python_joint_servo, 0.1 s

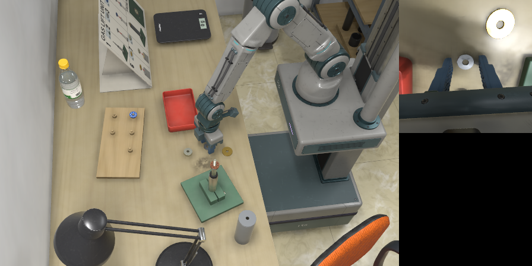R joints -15 34 7 119 -9 28 7, 466 154 14, 0 -1 -100, -37 93 0, 39. Torso joints 456. Camera 625 968 1341, -9 -54 -83, -99 13 2
arm.servo_j([-0.268, 0.590, 0.118, 2.082, -0.150, 0.482, 0.116])
arm.gripper.move(0.039)
torso.move(0.456)

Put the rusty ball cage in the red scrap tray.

arm.servo_j([-0.267, 0.563, 0.120, 2.090, -0.148, 0.492, 0.115])
